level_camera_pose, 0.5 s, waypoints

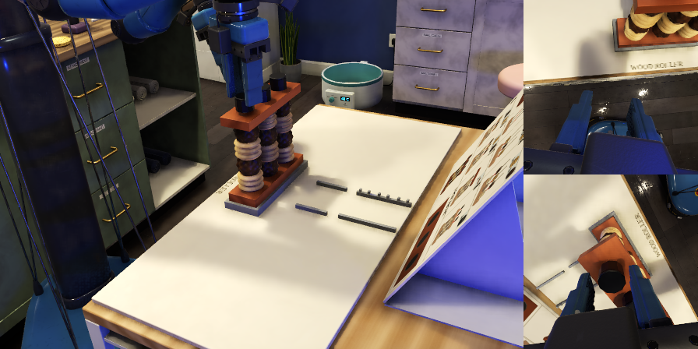R -53 341 853, 0 100 0, -60 0 80, 42. L -75 377 1080, 30 91 -30, -71 0 -70, 41. Base. Camera 559, -4 50 86, 100 7 0
R487585463500600500440500580042 L481594520530591470429500430041 B500500500

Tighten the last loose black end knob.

R487588463500600500406500534038 B500499500
